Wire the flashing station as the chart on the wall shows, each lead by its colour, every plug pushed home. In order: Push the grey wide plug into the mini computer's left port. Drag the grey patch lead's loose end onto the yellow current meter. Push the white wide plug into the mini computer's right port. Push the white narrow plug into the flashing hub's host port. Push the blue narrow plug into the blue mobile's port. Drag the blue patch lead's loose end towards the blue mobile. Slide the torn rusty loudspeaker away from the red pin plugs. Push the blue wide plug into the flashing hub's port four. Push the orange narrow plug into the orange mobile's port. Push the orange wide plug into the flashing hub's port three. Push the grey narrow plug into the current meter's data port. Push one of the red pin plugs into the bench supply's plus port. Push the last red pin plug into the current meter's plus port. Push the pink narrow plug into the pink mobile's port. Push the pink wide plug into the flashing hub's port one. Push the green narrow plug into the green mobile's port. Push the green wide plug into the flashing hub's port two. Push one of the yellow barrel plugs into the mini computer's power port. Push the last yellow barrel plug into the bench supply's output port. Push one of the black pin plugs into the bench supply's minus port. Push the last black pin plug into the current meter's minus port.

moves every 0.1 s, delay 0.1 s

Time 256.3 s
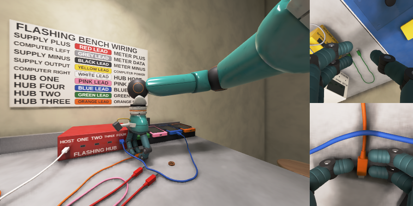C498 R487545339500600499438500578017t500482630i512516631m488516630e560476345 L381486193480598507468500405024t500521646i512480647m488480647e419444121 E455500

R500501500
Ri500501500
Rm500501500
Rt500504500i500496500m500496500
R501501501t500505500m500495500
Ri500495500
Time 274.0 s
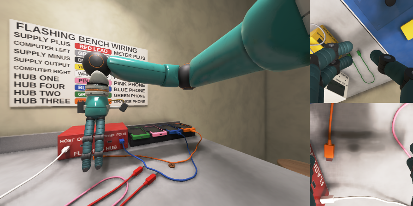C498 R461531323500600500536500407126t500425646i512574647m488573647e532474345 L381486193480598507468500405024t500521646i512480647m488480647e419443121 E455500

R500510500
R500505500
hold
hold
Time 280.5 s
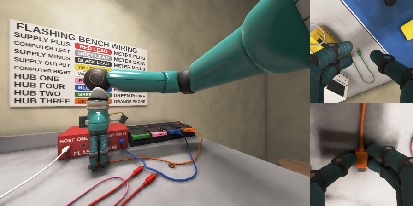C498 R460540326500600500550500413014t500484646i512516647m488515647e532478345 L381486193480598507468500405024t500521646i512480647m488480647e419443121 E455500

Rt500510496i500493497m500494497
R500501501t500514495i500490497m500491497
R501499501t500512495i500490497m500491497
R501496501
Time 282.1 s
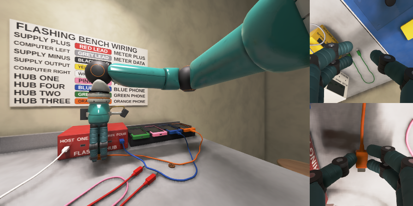C498 R460535327500600501542501409012t500485645i512515646m488514646e533476346 L381486193480598507468500405024t500521646i512480647m488480647e419443121 E455500

R503497503500518500500
R502497503499518500500
R502498503499518500500
R502499503500518500500
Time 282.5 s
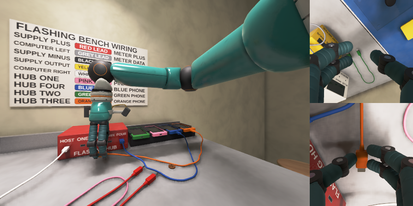C498 R461534328500600500516500401012t500485645i512515646m488514646e534476346 L381486193480598507468500405024t500521646i512480647m488480647e419443121 E455500

R502499504500517500500
R501499504500517500500
R501498504500518500500e503496500
R501498505500518500500e504495500
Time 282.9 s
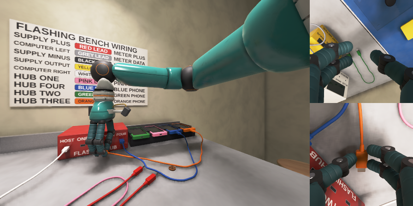C498 R462533330500600500489500401012t500485645i512515646m488514646e535476346 L381486193480598507468500405024t500521646i512480647m488480647e419443121 E455500

R502498505499518501500
R503499504499518500500
R502497503500517500500
R501497503500517500500
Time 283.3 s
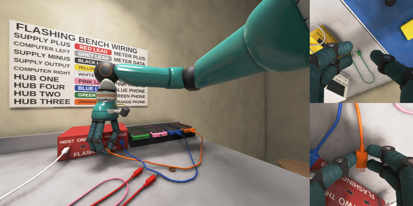C498 R463533332499600499462499407012t500485645i512515646m488514646e537475346 L381487193480598507468500405024t500521646i512480647m488480647e419444120 E455500

R502497504500517500500
R502498504500518500500
R502498504500518501500
R501498504500518501500
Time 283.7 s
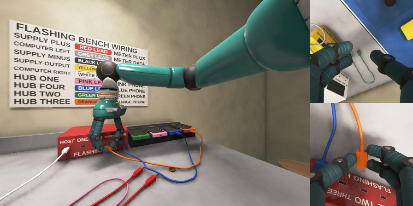C498 R464532333499600499436499423012t500485645i512515646m488514646e539475346 L381487193480598507468500405024t500521646i512480647m488480647e419444120 E455500

R500500505500517500500
R499501506499517500500
R499502506499517500500
R499501506500516500500
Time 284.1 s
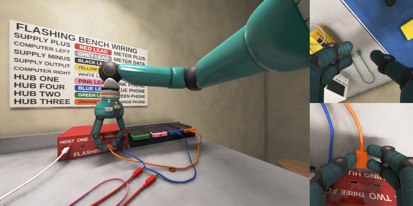C498 R464532336498600499418498442012t500485645i512515646m488514646e539475346 L381487193480598507468500405024t500521646i512480647m488480647e419444120 E455500

R499501506500511500500
R498500505500506500500
R498500504e499496500
R499500504
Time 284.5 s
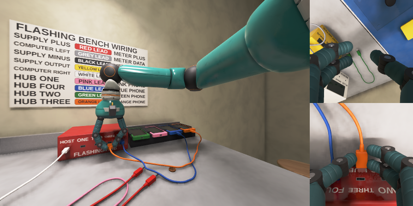C498 R463532338498600499412498452012t500485645i512515646m488514646e539476346 L381487193480598507468500405024t500521646i512480647m488480647e419444120 E455500

hold
hold
hold
R498500502500501501500
R497500504
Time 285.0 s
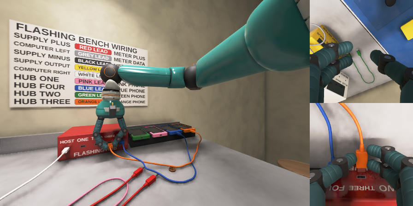C498 R463532339498600499412498452012t500485645i512515646m488514646e539474346 L381487193480598507468500405024t500521646i512480647m488480647e420444120 E455500

R497500505500501501500
R498500505
R499500504
hold
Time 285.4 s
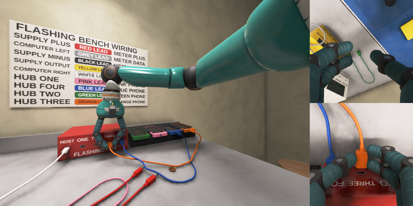C498 R462532341497600499412497453012t500485645i512515646m488514646e539475346 L381487193480598507468500405024t500521646i512480647m488480647e419444120 E455500

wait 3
R499500500
R499500502
R499500503
R498500503
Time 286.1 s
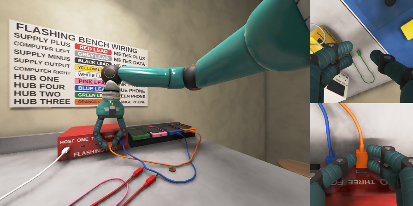C498 R462532341497600499412497453012t500485645i512515646m488514646e538475346 L381487193480598507468500405024t500521646i512480647m488480647e419444120 E455500

R498500503
R498500504t500508497i500491497m500493498
R498500504t500510496i500490496m500492497
R498500504t500511496
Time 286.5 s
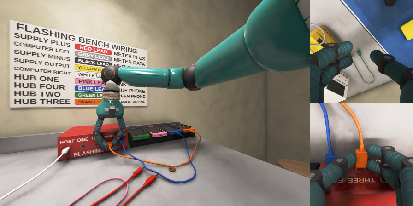C498 R461532342497600499412497453012t500485645i512515646m488514646e538475346 L381487193480598507468500405024t500521646i512480647m488480647e419444121 E455500

Ri500490496
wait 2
R498501504
hold
R498501504
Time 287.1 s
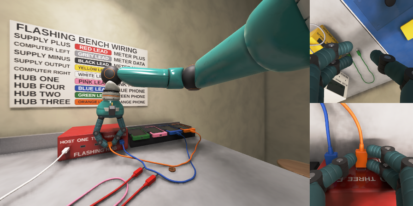C498 R461532343497600499412497453012t500485645i512515646m488514646e537475346 L381487193480598507468500405024t500521646i512480647m488480647e419444121 E455500

hold
R498500504
hold
Rt500508497i500492497m500494498
R498501503t500503499i500497499m500498499
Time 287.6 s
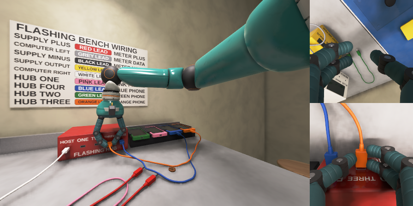C498 R461532343497600499412497453012t500485645i512515646m488514646e537475346 L381487193480598507468500405024t500521646i512480647m488480647e419444121 E455500

R499501503t500499500i500501500m500501500
R499501502501499500500t500498500i500502500m500502500
R500501499500498500500t500498500i500503500m500503500
R501500497500497500500m500502500
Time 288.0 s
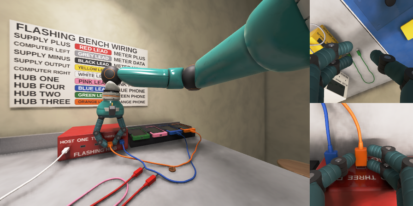C498 R461533343497600499412497452016t500483645i512516646m488515646e537475346 L381487193480598507468500405024t500521646i512480647m488480647e419444121 E455500

R501500497500497500500i500501500
hold
hold
hold
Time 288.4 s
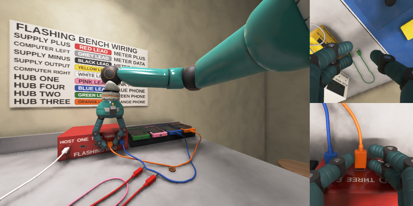C498 R461533342497600499414497449018t500482646i512518646m488517646e538475346 L381487193480598507468500405024t500521646i512480647m488480647e419444120 E455500

R502500499
R503500498
hold
hold
R500500500t500499500m500501500
